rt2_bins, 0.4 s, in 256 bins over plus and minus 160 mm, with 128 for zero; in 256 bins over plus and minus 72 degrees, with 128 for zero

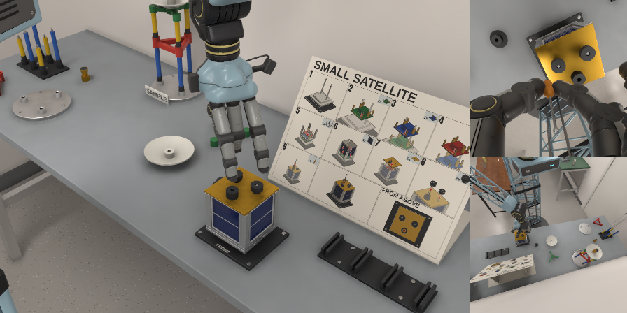R 418 -271 208, -4 -6 -100, -69 -72 7, 6, tips 0 -16 175, 30 94 176, 0 14 177, -30 95 176. Base. Camera -328 -623 774, 74 33 -59, 41 -91 0

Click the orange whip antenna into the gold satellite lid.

0 93 105 115 128 131 166 255 128 128 128 128 128 128 128 128 128 128 128 128 128 128 128
